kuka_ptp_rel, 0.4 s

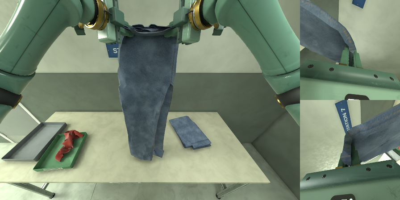R joints 93 31 -52 105 80 -87 -14, 535 -65 1729, 82 47 -31, -35 0 -94, 9. L joints 93 32 -52 105 80 -86 -15, 538 75 1730, 83 -46 -30, 34 0 94, 8. Torso joints 699. Base. Head 0 37. Camera 98 0 1751, 80 0 -60, 0 -100 0

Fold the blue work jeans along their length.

R: PTP_REL {A1 -0.93, A2 -3.82, A3 0.22, A4 -11.30, A5 -2.74, A6 6.26, A7 -10.11}
R: GRIP(4.9)
L: PTP_REL {A1 -1.09, A2 -3.61, A3 0.03, A4 -10.13, A5 -2.90, A6 5.87, A7 -8.99}
L: GRIP(6.7)
